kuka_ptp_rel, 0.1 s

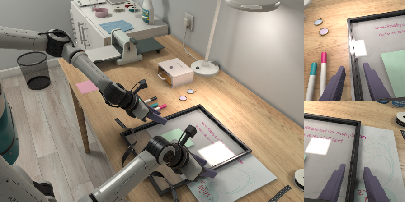R joints 23 22 -14 87 -163 61 12, 652 -295 31, 71 1 -71, 2 -100 0, 42. L joints 71 7 -102 73 -152 65 90, 637 2 31, 71 2 -71, 2 -100 0, 42. Torso joints 341. Camera 218 -730 756, 37 71 -61, 89 -46 0

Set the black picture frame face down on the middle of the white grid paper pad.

R: GRIP(1.8)
L: GRIP(1.9)
